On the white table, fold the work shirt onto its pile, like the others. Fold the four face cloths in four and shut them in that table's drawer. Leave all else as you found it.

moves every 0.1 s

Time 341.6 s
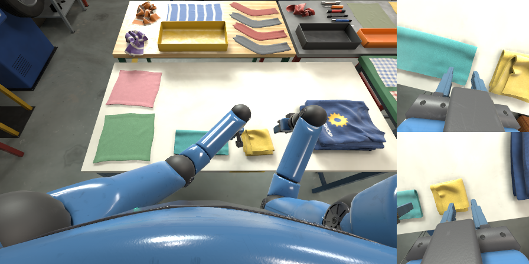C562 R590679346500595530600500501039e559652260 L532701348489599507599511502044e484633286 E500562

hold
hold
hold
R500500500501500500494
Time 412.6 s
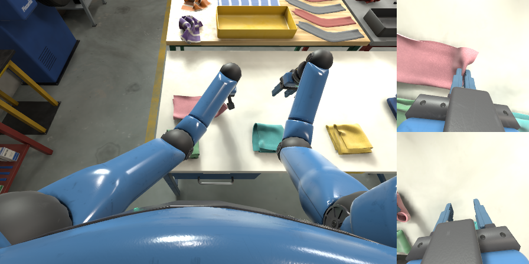C562 R590662384486597521599514502051e573632301 L523673385495596528600504505008e482622302 E500562

L480483499500500496500
L478485499500500496500
L478488499500501495500
L477490499499501495500
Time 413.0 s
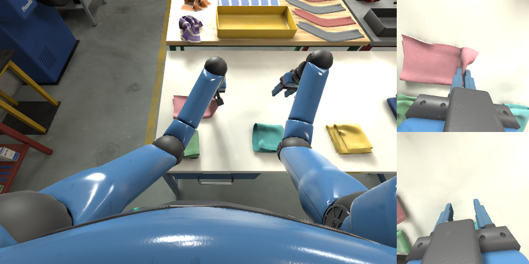C562 R590662384486597521599514502051e573632301 L513666385503596528600496504008e475628300 E500562

L476491499499501494500
L476493500500501494500
L475495499500500494500
L474497499500500494500
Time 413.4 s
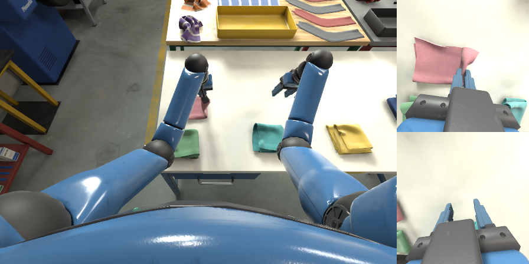C562 R590662384486597521599514502051e573632301 L503663384511595528599488504008e467632298 E500562

L474500499500501494500
L475502499500501493500
L475503499500501493500
L475505499500501494500
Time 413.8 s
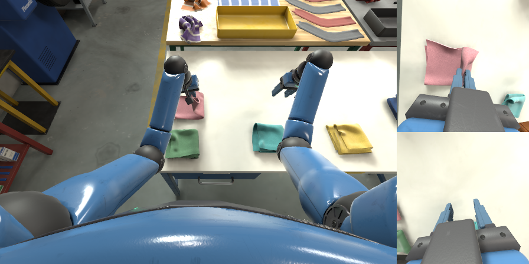C562 R590662384486597521599514502051e573632301 L490664384522594528597477502008e459636296 E500562

L476506500500501494500
L476510499500501493500
L477513499500501493500
L481516499500501494500
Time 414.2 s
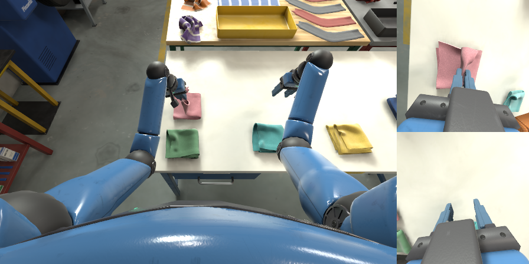C562 R590662384486597521599514502051e573632301 L480669383532591527594467500008e452639292 E500562

L484518500500500494500
L487521500500500495500
L490522499501501495500
L494519499501501496500
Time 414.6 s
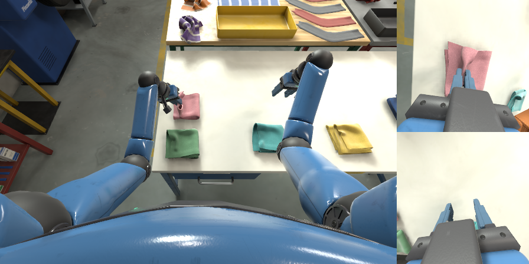C562 R590662384486597521599514502051e573632301 L475678383539588527592460499008e448641289 E500562

L496515500500500497500
L499508500
hold
hold
hold
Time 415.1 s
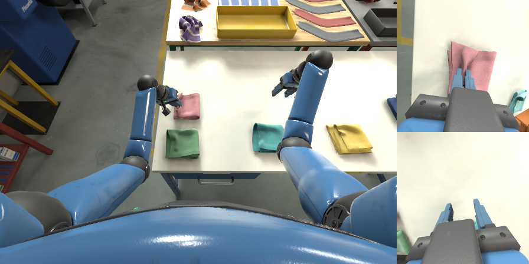C562 R590662384486597521599514502051e573632301 L474681384541587527591458499008e447642289 E500562

L504499499
L507498499500500501514
L505498500499500504504
L501497501499499508516
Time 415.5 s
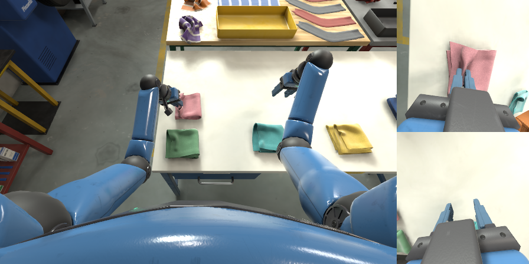C562 R590662384486597521599514502051e573632301 L476681383538589526592461500008e448642289 E500562

L498498501499499510500
L496499501498499511500
L493499502497499512500
L490498503497499512509
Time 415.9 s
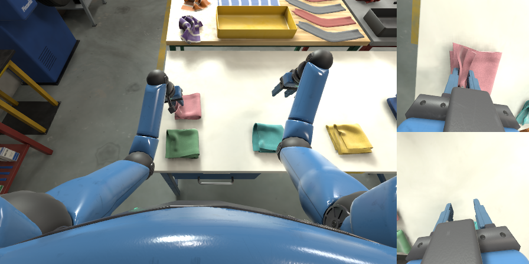C562 R590662384486597521599514502051e573632301 L474680384522595524597477502024e451640292 E500562

L487499503497499512500
L486499504497499511500
L485499503498499509500
L484499503498499507500
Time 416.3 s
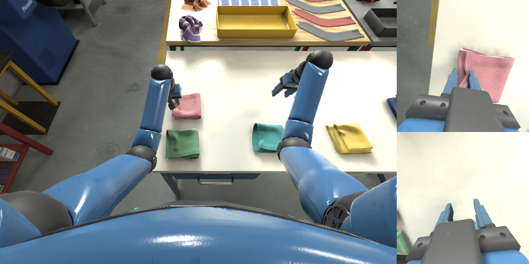C562 R590662384486597521599514502051e573632301 L468680385506598520600493504025e453637296 E500562

L483500503498499505500
L483499503499500505500
L484499502499501505500
L485498500499503504505
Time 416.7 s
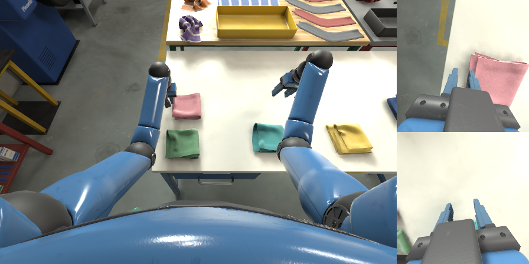C562 R590662384486597521599514502051e573632301 L461680387498598518600501504025e452636298 E500562

L486496499500505503500
L488494498501507502500
L489492498501508502500
L490491497500508502500
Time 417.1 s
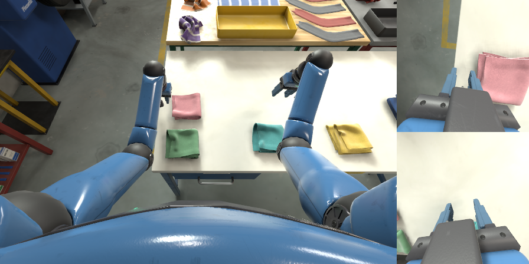C562 R590662384486597521599514502051e573632301 L455677386496598519600505494030e450636297 E500562

L490489495500508501500
L490487495501508501500
L491485494501508502500
L492485493500508502500
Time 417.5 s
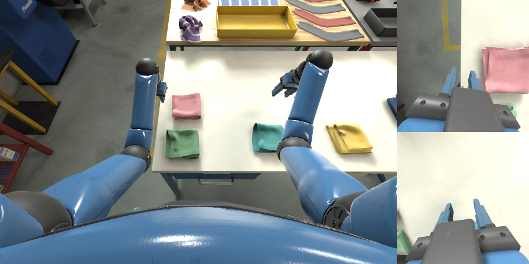C562 R590662384486597521599514502051e573632301 L451671384496598520598507482030e448638296 E500562

L494487493500506501500
L496490495500504501500
hold
L500499499
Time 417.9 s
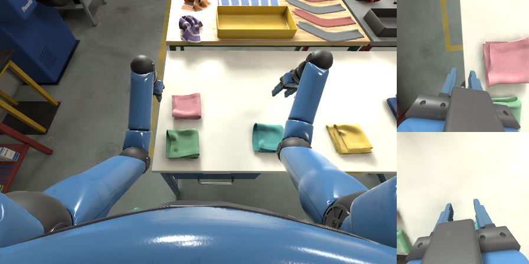C562 R590662384486597521599514502051e573632301 L449667382496598521596509475030e447638295 E500562

L500500499500500500500
hold
R498499500 L500499500
R490499500 L500499500500502500500
R481500499499500501503 L499499500501505501500
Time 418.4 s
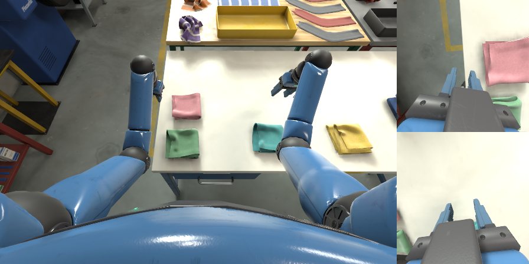C562 R588662384486597522599514502051e572632301 L449667382497598521596509474030e447638295 E500562

R469501499 L497499500501508501500
R460501500499499501500 L496499500501510502500
R457501500499499501495 L496499500501511502500
R457501499 L496499499502511502500
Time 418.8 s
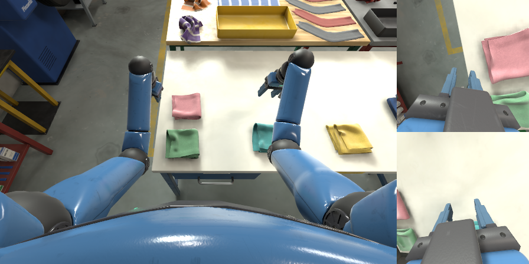C562 R572663384485597520599515502054e565634300 L448667382497597523591512460030e447639294 E500562

R458502499499499501500 L495499499502511502500
R458502499 L495498499501511502504
R458503499499499502500 L495498499501510502500
R458504499 L495499499501510502500
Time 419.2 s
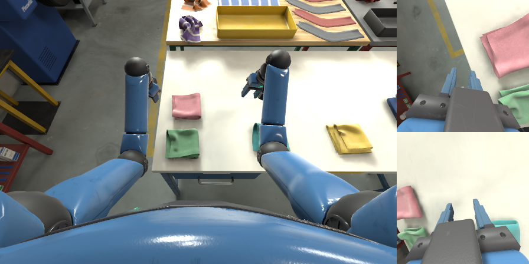C562 R553664384483597518599517503049e557636299 L445666381498597525583516446030e446640292 E500562

R458503499 L495499498501511502500
R458503499499499501503 L495499498502511502500
R459503499499499502500 L494499498502511501500
R460503499 L494498498502512501500
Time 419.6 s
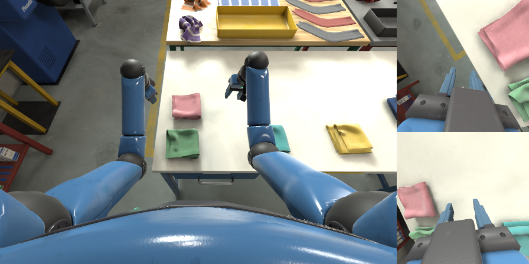C562 R537666383482597517598518504049e550636298 L444666381500596528573519435034e444641291 E500562

R460504499499499501500 L494498498503513502500
R460506499499499501495 L494498498504513502503
R461507499 L494499498504513501500
R461507499499500501500 L493498497504514501500
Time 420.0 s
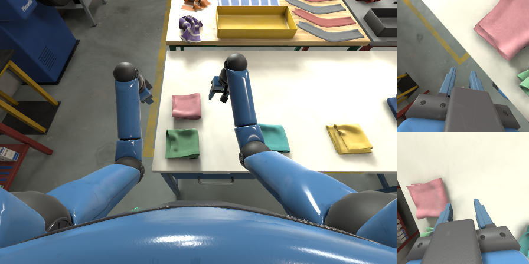C562 R517668383480597515598519504050e543635299 L440665380504594533556525421034e442642288 E500562

R461507499499499501500 L492498496504514501500
R463508499 L493499496504513501496
R470507499499499500500 L494499497504511501500
R479505499 L495499498503508501500
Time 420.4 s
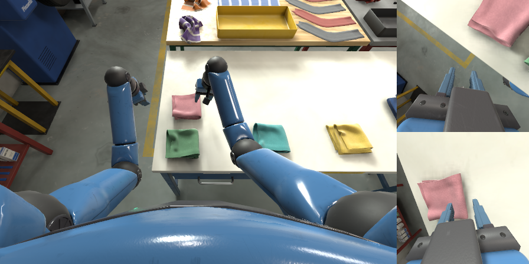C562 R502672382480597514598520505047e536633300 L438665378509593536541530414037e440644284 E500562

R489502499500500501500 L498499499501504501506
hold
hold
hold
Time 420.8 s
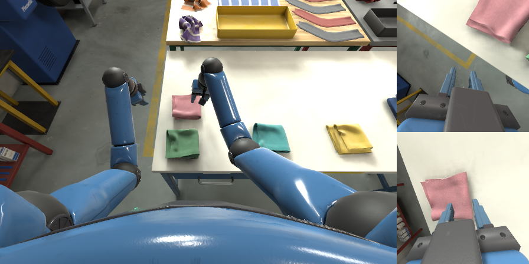C562 R498673382479597513598520505047e535633300 L437665378510592538536532412033e440644284 E500562

hold
hold
R499502501499499500500
R499505501498499500500
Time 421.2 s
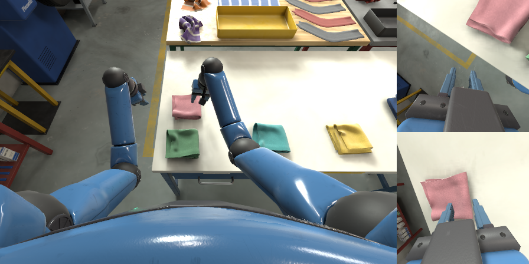C562 R498673382479597513598520505047e535632301 L437665378510592537536532412033e440644284 E500562

R498509501496498500500
R498512501496498499500
R498513500497498499500
R498513499497498500500
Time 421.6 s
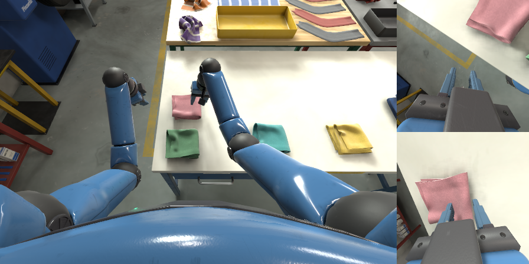C562 R497678383480598507598520507047e534630303 L437665378510592537536532412033e440644284 E500562

R498512499
R499512500
R499510500
R499506500
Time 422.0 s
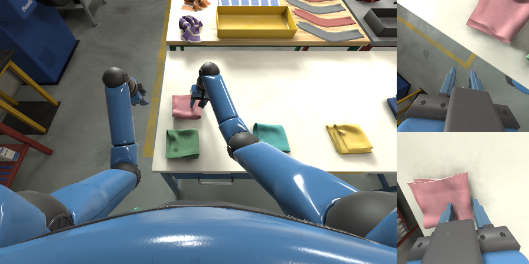C562 R496683383479598505598520508047e533629304 L437665378510592537536532412033e440644284 E500562

R499503500
hold
hold
hold
R500501500
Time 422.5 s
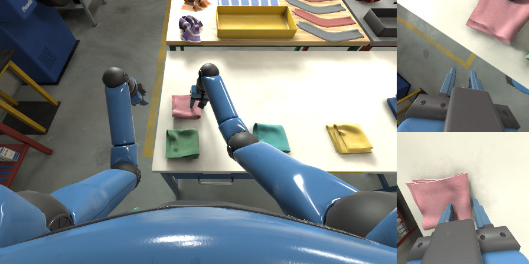C562 R496684383479598505598520508047e533629304 L437665378510592537536532412033e440644284 E500562

hold
R500501500
R500501500500500500484
hold
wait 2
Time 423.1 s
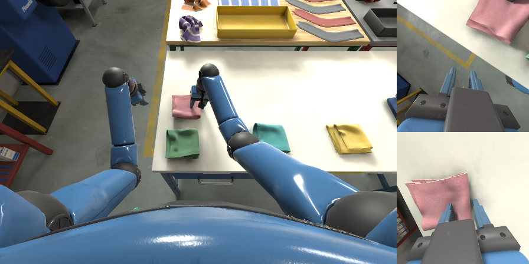C562 R496685383479598505598520508047e533629304 L437665378510592537536532412033e440644284 E500562

hold
R500501499
R500502499
hold
R500502500500500500490
R500502500500500500490
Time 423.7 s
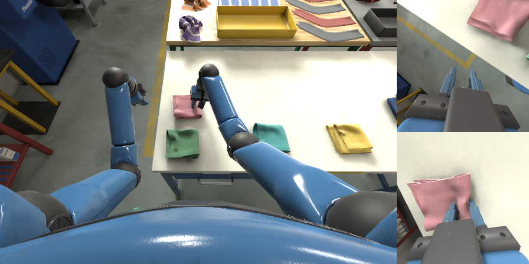C562 R496685383479598505598521508031e533629304 L437665378510592537536532412033e440644284 E500562

R500502499500500499490
hold
R501502500500500500491
R501503500
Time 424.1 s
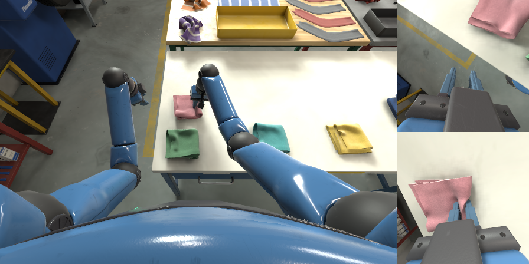C562 R496685383479598506598521508016e533629304 L437665378510592538536532412033e440644284 E500562

hold
hold
R500503499499500499492
R500503499499500499492
R501503500500500500494
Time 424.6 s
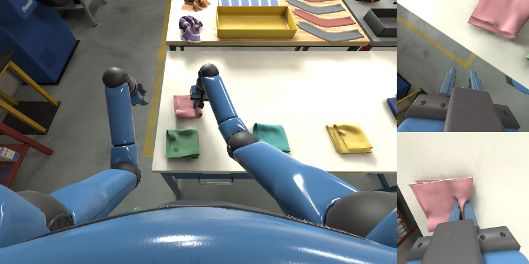C562 R496685383479598505598520508013e533629304 L437665378510592538536532412033e440644284 E500562

R501503500500500500494
R501503499500500499494
hold
hold
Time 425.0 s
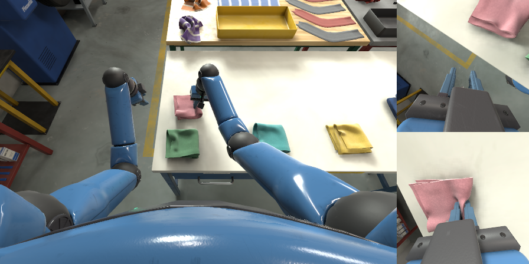C562 R496685383479598506598520508012e533629304 L437665378510592538536532412033e440644284 E500562

hold
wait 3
R500495500501501502500
R500488500502501505500
R501481499503501507500
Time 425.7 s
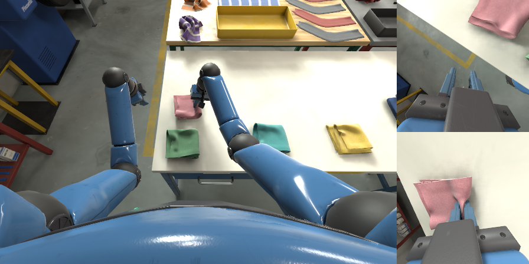C562 R496682383476597507597524508012e534630303 L437665378510592537536532412033e440644284 E500562

R502474498505502509500
R503470497505502509500
R505471497504501508500
R507471496504501507500
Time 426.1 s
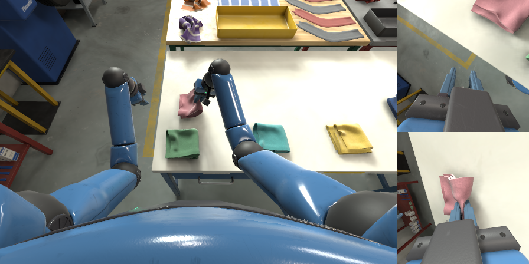C562 R497670382464592515593535507012e538635298 L437665378510592537536532412033e440644284 E500562

R509471495504501506500
R512473493504501506500
R514474493504501506500
R514478493503501505500
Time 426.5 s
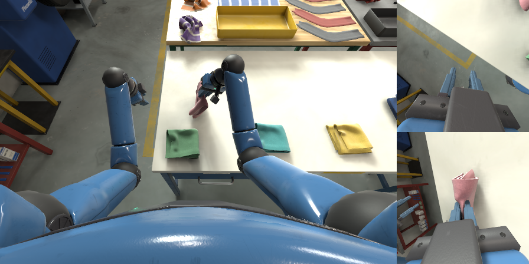C562 R502657379456587522590543508011e543638295 L437665378510592537536532412033e440644284 E500562

R515480492503501504500
R517482492503501503500
R520483492502501502500
R522484491502501502500
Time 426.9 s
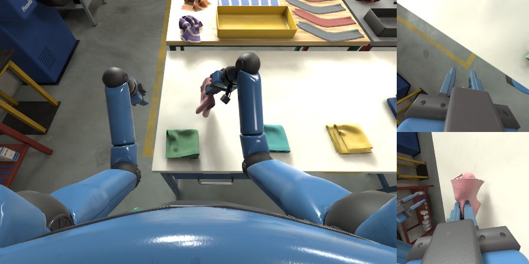C562 R510649376453584526588547509011e547640292 L437665378510592537536532412033e440644284 E500562

R523485490503501502500
R525487489503502501500
R526488489502502501500
R521492491502501501500
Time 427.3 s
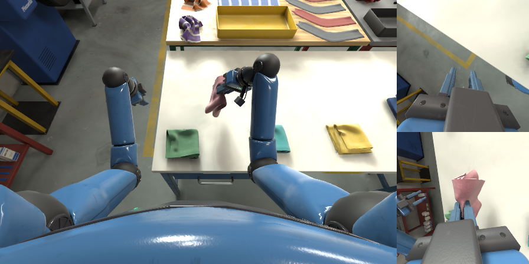C562 R521643371452582531587548508011e551642289 L437665378510592537536532412033e440644284 E500562

R515495494
R508498497
R502499499500500501500
hold
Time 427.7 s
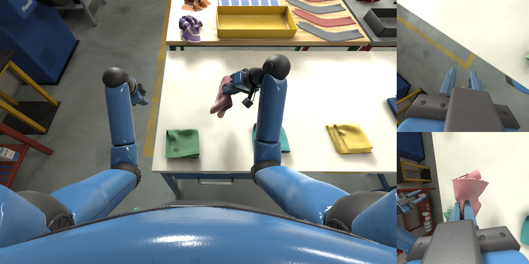C562 R525642369451581532587549509011e553643287 L437665378510592537536532412033e440644284 E500562

hold
hold
hold
hold
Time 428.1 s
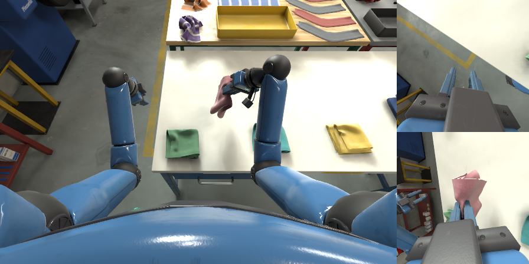C562 R525642369451581532587549509011e553643287 L437665378510592537536532412033e440644284 E500562

hold
hold
hold
hold
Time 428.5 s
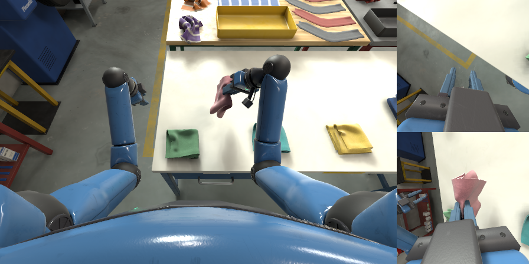C562 R525642369451581532587549509011e553643287 L437665378510592537536532412033e440644284 E500562

hold
hold
B499499501
B497496504
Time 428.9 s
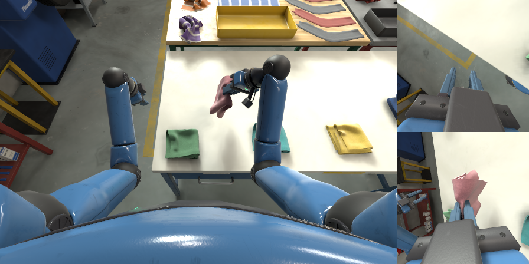C562 R525642369451581532587549509011e553643287 L437665378510592537536532412033e440644284 E500562

B494491509
B492487514
B489483517
B486479521
